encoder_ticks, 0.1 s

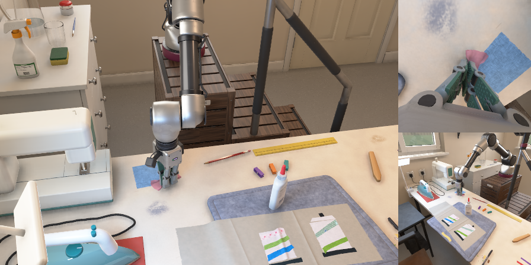R joints -82 55 84 0 40 57, 413 555 18, 0 1 -100, 43 -90 -1, 2. Camera 502 1416 911, -16 -76 -63, -98 19 2
1109,2668,3009,2052,2506,2695,2

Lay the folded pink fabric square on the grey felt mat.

1110,2668,3010,2052,2508,2695,5
